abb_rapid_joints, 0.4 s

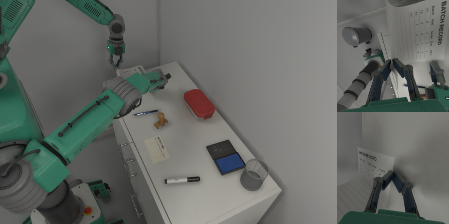R joints 95 -21 24 41 20 -33 16, 636 164 833, 15 63 -77, -17 -75 -64, 0. L joints 133 13 17 94 -27 -55 -76, 515 279 950, -16 2 -99, 98 -14 -16, 3. Torso joints 309. Base. Camera 161 -704 1709, 38 56 -73, 83 -56 1
T_ROB_R: MoveAbsJ [94.8,-21.0,24.3,40.6,20.1,-32.9,16.5], vmax, fine, tool0;
T_ROB_R: g_MoveTo 0.0;
T_ROB_L: MoveAbsJ [133.0,13.4,16.7,93.7,-27.1,-54.8,-76.1], vmax, fine, tool0;
T_ROB_L: g_MoveTo 2.5;
Set_torso [309.4];
Set_base [0.0,0.0,0.0];

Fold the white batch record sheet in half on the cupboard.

T_ROB_R: MoveAbsJ [94.7,-21.0,24.2,40.5,20.1,-32.8,16.4], vmax, fine, tool0;
T_ROB_R: g_MoveTo 0.3;
T_ROB_L: MoveAbsJ [127.0,11.6,18.4,82.3,-25.0,-64.1,-78.8], vmax, fine, tool0;
T_ROB_L: g_MoveTo 0.2;
Set_base [-0.1,0.0,0.0];
